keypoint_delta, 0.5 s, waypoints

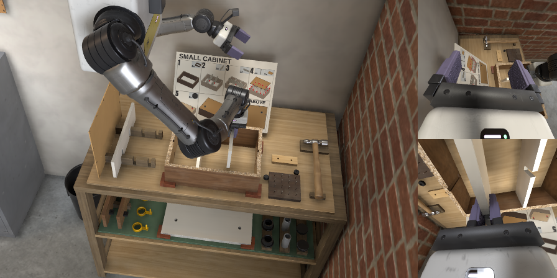R 153 1206 1183, 0 100 0, -99 0 11, 12. L 178 982 1414, 86 44 -24, -30 6 -95, 94. Base. Camera 1416, 4 73 69, 100 -5 0

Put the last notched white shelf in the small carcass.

R502512499493500501504500500 L500500500501501500501500500 B499500500
